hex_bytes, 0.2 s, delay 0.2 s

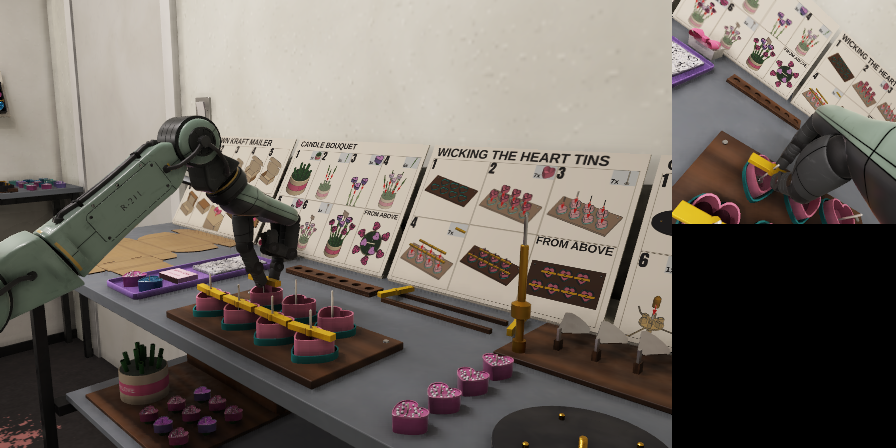R -113 259 921, 5 100 4, 77 -6 64, 0, tips 19 43 149, 21 69 151, 8 54 76, -13 51 68. Base. Camera 329, 0 19 98, 100 0 0

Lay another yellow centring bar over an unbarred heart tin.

8057F581F800800800FFE800800800800800800800800800800800800800800800
